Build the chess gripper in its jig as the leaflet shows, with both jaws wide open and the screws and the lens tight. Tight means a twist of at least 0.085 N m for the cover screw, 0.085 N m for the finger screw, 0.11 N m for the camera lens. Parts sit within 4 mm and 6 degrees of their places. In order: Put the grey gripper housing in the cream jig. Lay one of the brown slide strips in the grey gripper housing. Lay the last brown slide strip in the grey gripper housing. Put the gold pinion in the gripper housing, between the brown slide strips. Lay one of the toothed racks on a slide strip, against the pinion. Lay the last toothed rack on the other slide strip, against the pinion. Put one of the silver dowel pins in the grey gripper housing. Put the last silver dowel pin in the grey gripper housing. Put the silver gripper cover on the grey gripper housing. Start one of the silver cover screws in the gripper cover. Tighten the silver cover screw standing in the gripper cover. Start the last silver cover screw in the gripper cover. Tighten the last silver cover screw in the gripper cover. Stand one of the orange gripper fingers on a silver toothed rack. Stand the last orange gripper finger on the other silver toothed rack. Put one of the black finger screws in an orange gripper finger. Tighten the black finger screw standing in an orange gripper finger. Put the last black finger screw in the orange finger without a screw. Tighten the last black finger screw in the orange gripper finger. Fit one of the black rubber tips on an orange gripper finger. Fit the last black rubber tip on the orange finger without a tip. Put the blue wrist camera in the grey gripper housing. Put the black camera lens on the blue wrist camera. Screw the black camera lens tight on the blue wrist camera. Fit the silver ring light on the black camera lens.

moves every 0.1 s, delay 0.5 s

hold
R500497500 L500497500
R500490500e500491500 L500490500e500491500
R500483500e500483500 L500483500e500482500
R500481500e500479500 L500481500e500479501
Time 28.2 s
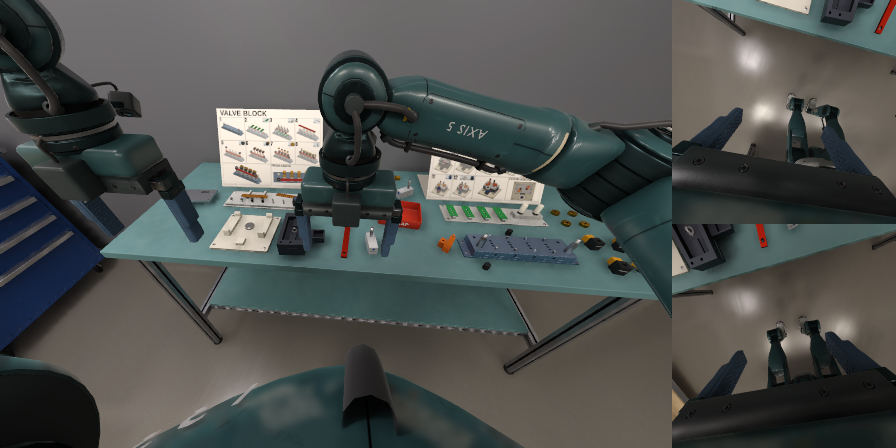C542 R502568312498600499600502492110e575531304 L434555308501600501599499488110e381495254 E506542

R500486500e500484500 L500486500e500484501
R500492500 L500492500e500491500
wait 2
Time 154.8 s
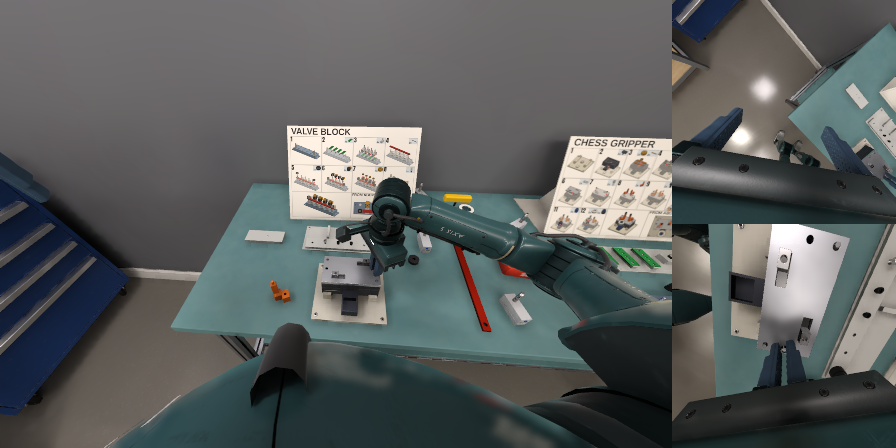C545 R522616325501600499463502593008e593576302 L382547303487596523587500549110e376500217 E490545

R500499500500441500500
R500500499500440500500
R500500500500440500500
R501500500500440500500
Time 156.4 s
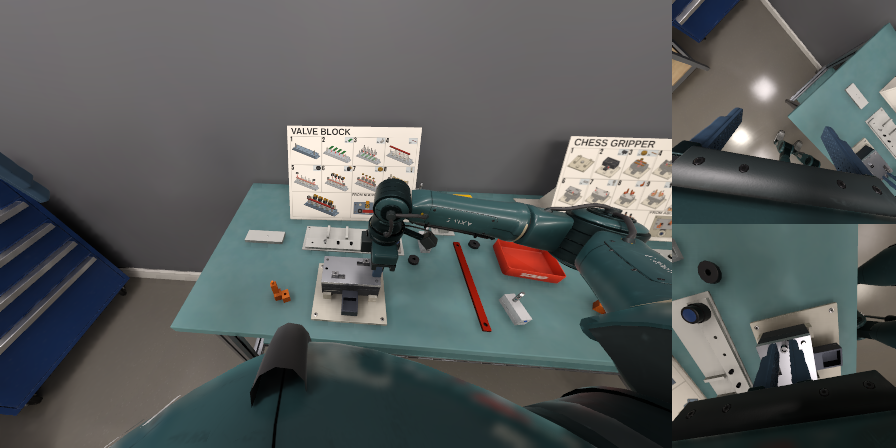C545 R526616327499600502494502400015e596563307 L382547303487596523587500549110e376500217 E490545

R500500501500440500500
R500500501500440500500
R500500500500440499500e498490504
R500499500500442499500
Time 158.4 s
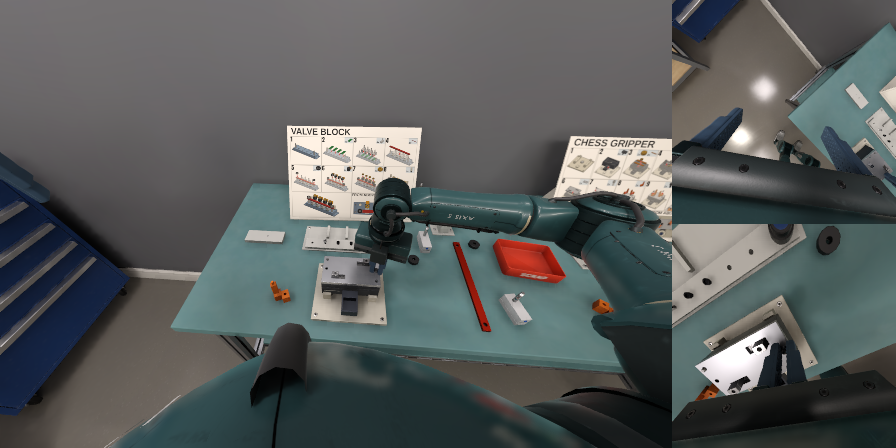C545 R524616329498600500590501457008e597559308 L382547303487596523587500549110e376500217 E490545

R498500500501560501500
R498500501501559501500
R498500501501559501500
R498500502501560500500
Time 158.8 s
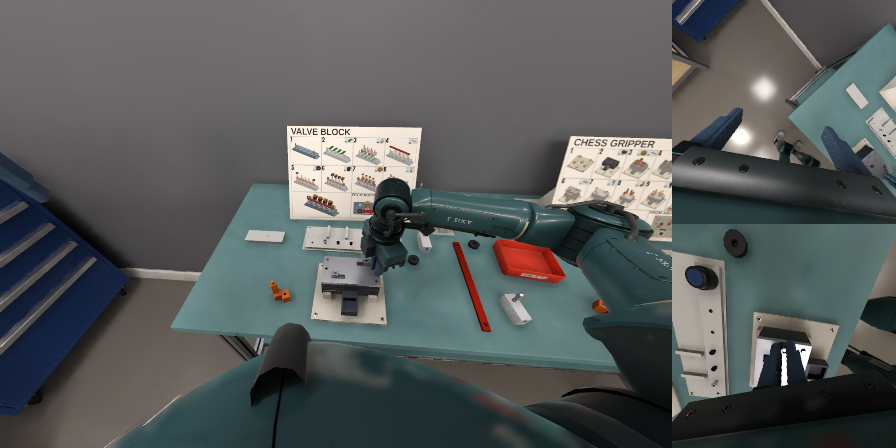C545 R525616328499600501533501406008e596562307 L382547303487596523587500549110e376500217 E490545

R498500502500560500500e498507498
R499500502501560500500
R499500502501560500500
R499500502501561500500
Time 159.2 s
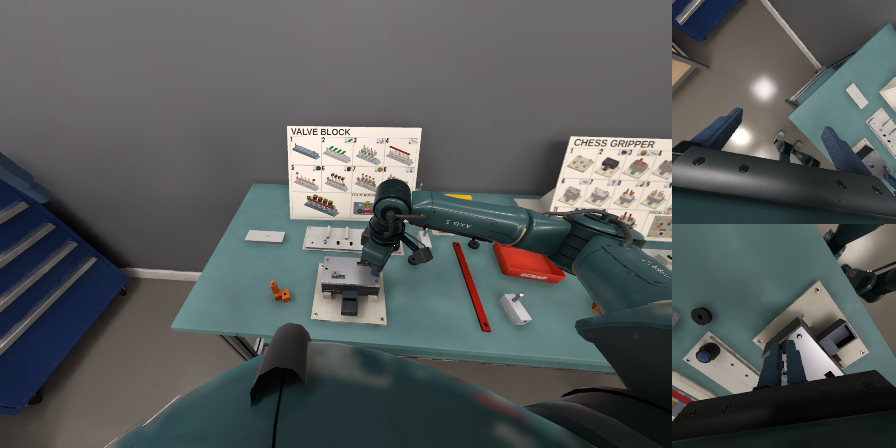C545 R525622328501600501438502421008e595571308 L381552306487596523587500549110e375505220 E490545

R499500502501560500500
R500500502501557500500
R500500502500547500500
R500500502500534500500
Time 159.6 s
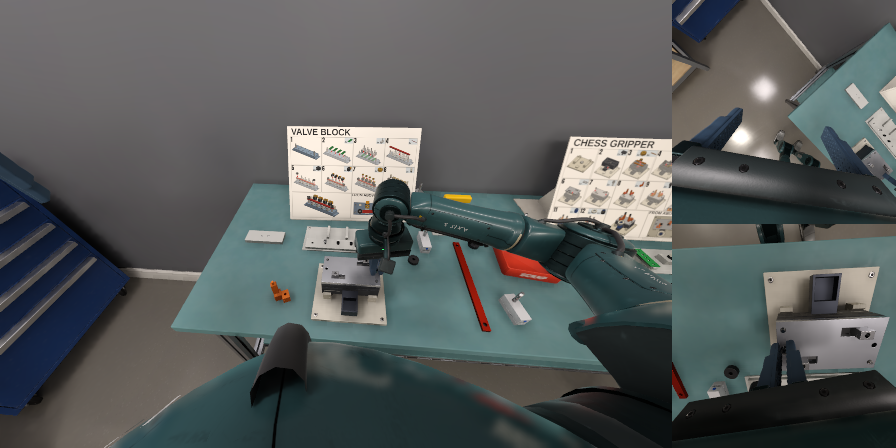C545 R524622327502600500400502498008e594575307 L381552306487596523587500549110e375505220 E490545

R501500501501519500500
hold
R501500501
hold
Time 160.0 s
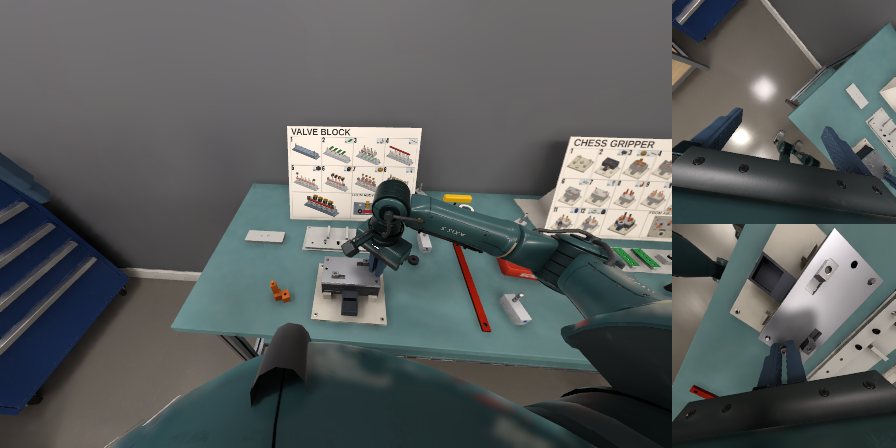C545 R522622327502600499428502569008e593580305 L381552306487596523587500549110e375505220 E490545

R501500501500498499515
R501500501500487499507
R500501500500474500500
R500501500500459500500
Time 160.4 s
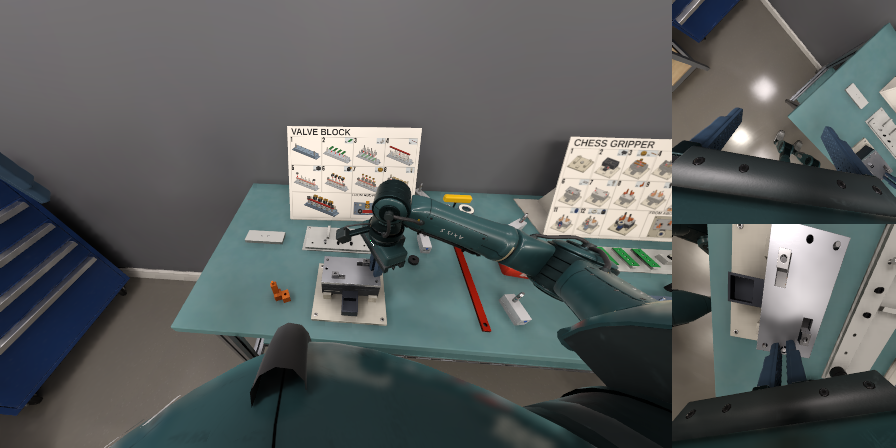C545 R522622327501600499463501593008e592582304 L381553306487596523587500549110e375505220 E490545

R500500500500446500500
R500500500500441500500
R500500500500441500500
R500500500500440501500
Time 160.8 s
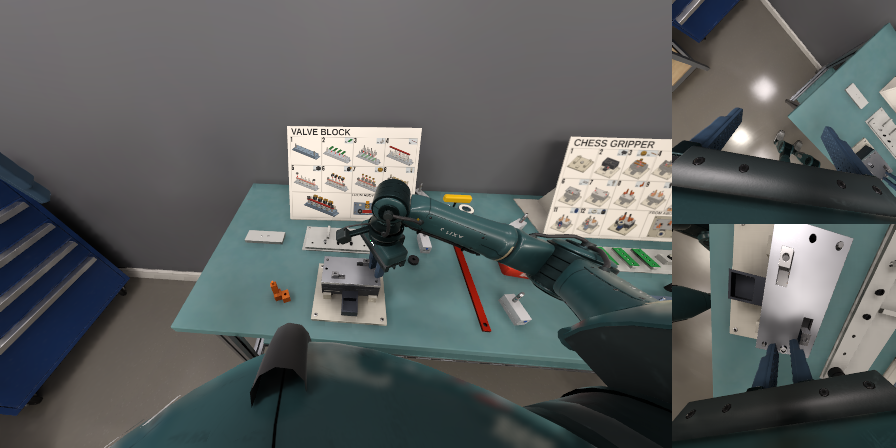C545 R522622328502600499456502590015e592581304 L381553306487596523587500549110e375505220 E490545

R501500500500440500500
R500499500500440500500
R500499500500440500500
R500500500500440500500
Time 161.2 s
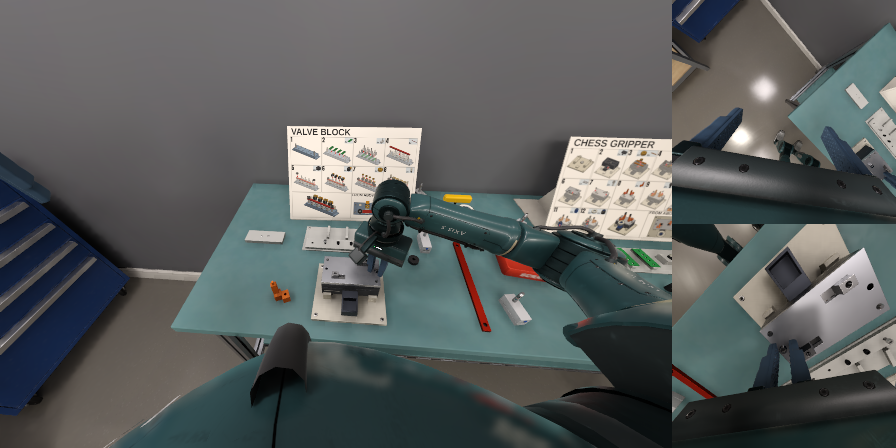C545 R523622327502600500412502548015e594577306 L381553306487596523587500549110e375505220 E490545

R501500500500441500500
R501500500500440500500
R500500501500440500500
R500500501500440500500
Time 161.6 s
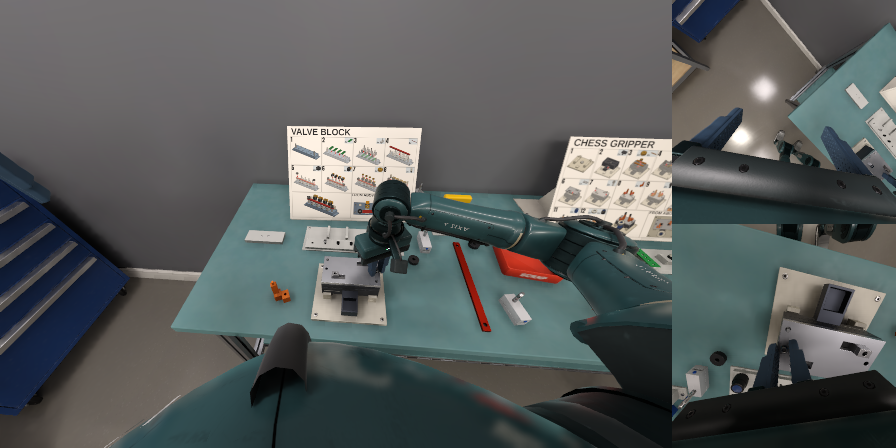C545 R525622328501600502412502452015e595573308 L381553306487596523587500549110e375505220 E490545

R500500500499440500500
R500500500500440500500
R499500500500441500500
R499500500500440500500
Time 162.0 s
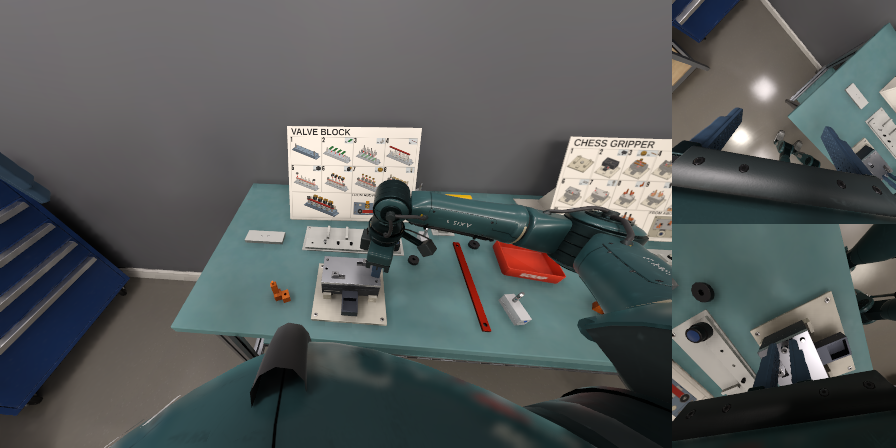C545 R525622330500600502483502402015e596569309 L381553306487596523587500549110e375505220 E490545

R499500500500440500500
R500500500500440500500
R500500500500440500500
R500500500500441500500e500490503
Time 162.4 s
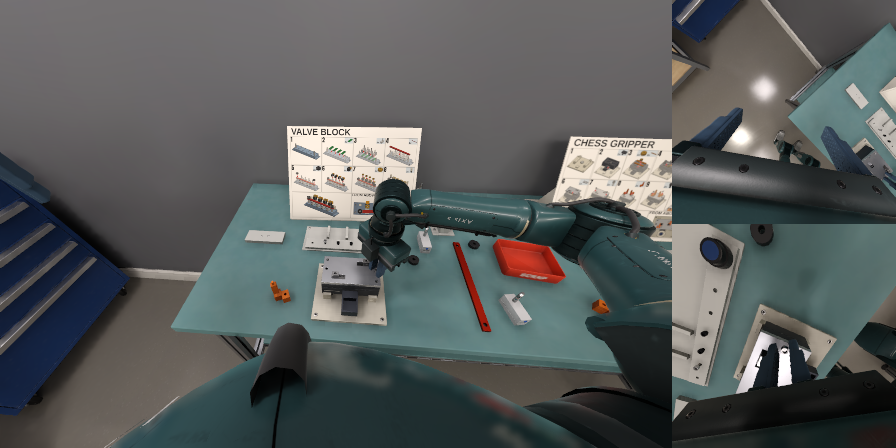C545 R524622331498600501566502425015e596566310 L381553306487596523587500549110e375505220 E490545

R500500500500443500500
R500499500500453500500
R500500500500468500485
R500500501500494500500
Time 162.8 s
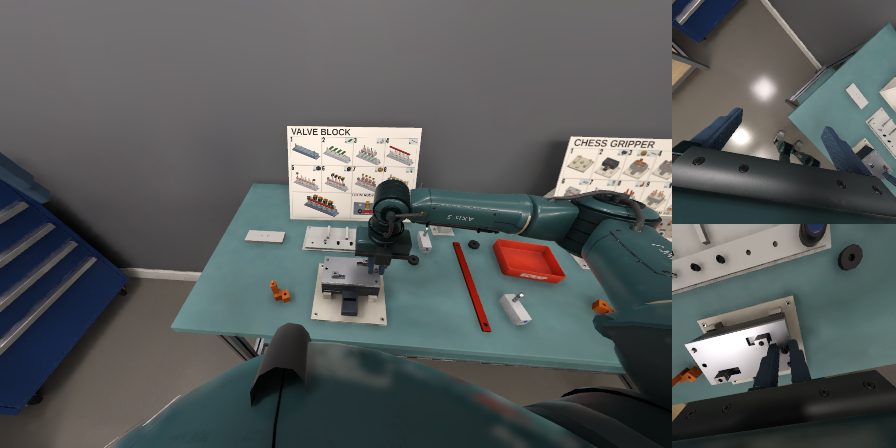C545 R522622331498600499600502504015e596563311 L381553306487596523587500549110e375505220 E490545

R500500501500519499500
R500500501500540499500
R500500500500554500500
R500500500500559500500
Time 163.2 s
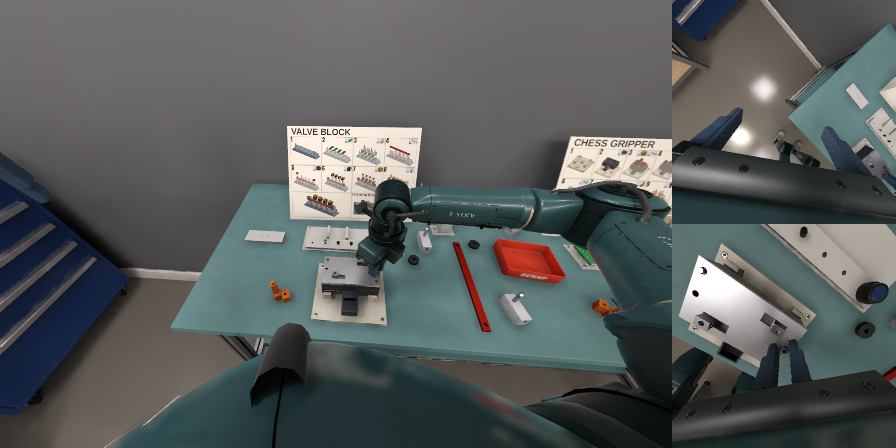C545 R521622330499600498565502576015e596560312 L381552306487596523587500549110e375505220 E490545

R500500500500560500500
R500500500500559500500
R500500500500560500500
R500500500501560500500
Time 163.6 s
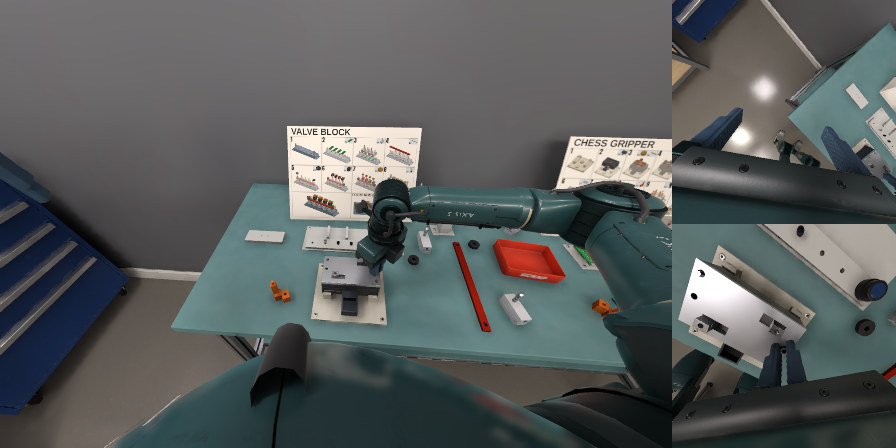C545 R521622330500600498579501561008e595561312 L381552306487596523587500549110e375505220 E490545

R500500500501560500500
R499500500500560500500
R499500500500559500500e500504499
R499500500500560501500
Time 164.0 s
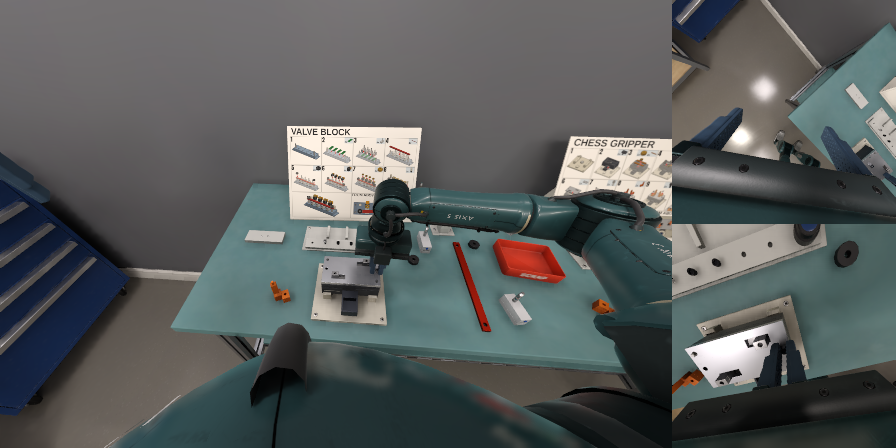C545 R523622331498600499598501478008e596564311 L381552306487596523587500549110e375505220 E490545

R499499500500560500500
R499499500500559500500
R499499500501559500500
R499499501501560500500
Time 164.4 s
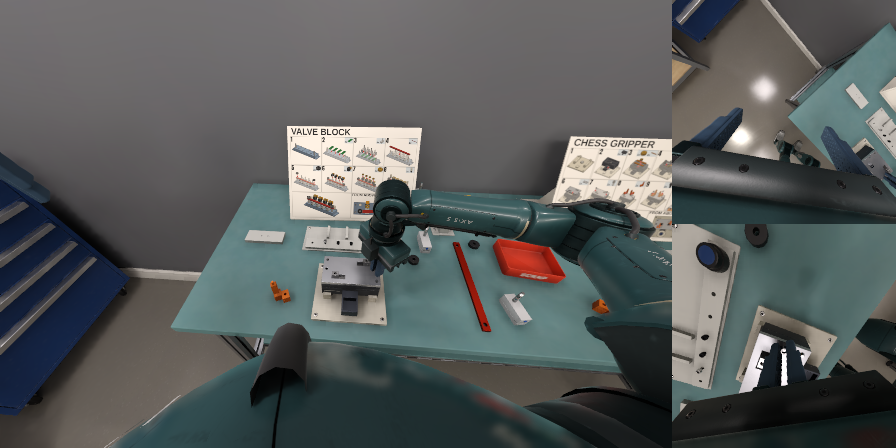C545 R524622331499600501544501410008e596567309 L381552306487596523587500549110e375505220 E490545

R499499501500561500500
R499499501500560500500
R499499501501560500500
R499499501501560500500
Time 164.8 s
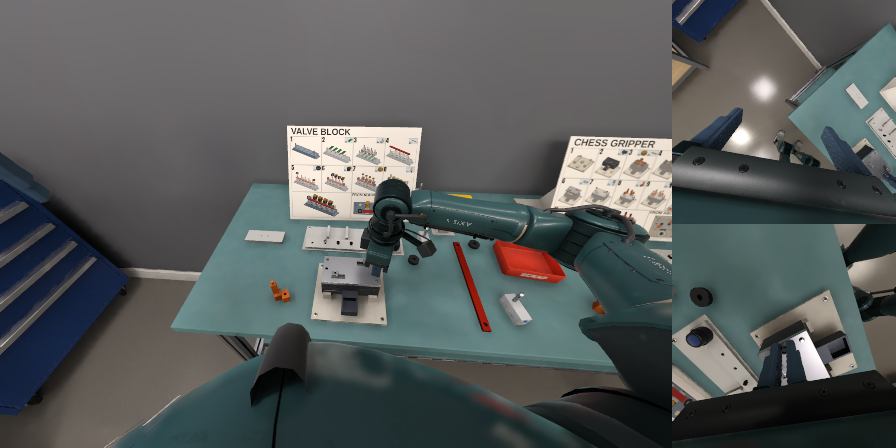C545 R526617326500600501458501409008e596564306 L382547303487596523587500549110e376500217 E490545

R499499501500560500500
R500499502500559500500
R500499502500558500500
R500499502501548500500
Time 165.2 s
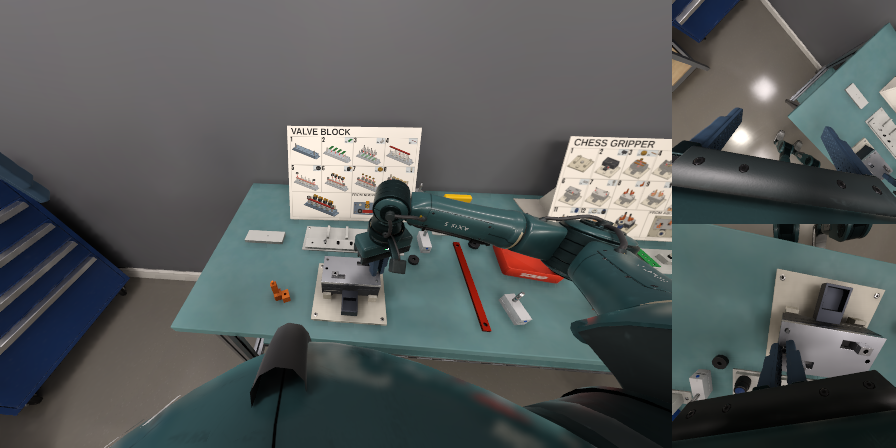C545 R525617325501600501403502477008e595569305 L382547303487596523587500549110e376500217 E490545

R500499502500535500500
R500499501500518500500
R500499501500506500500
hold
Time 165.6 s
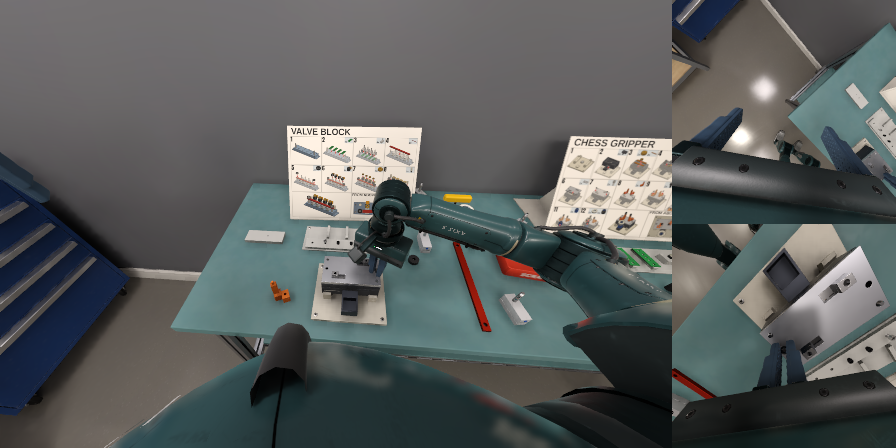C545 R524617324502600499414502552008e594573303 L382547303487596523587500549110e376500217 E490545

hold
R500499501501488500514
R500499501501473500507
R501499500500457499500
